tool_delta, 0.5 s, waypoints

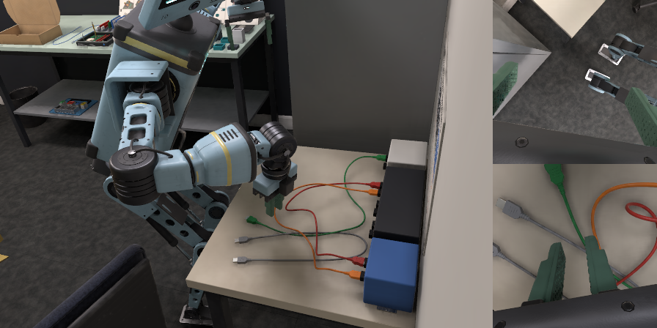R -13 736 867, -10 99 10, 68 0 73, 22. L -41 496 1394, 6 95 -32, -99 0 -17, 110. Base. Camera 819, -6 56 82, 99 11 0

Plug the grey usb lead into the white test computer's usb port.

R528439525510500427500 L500500500 B500500500
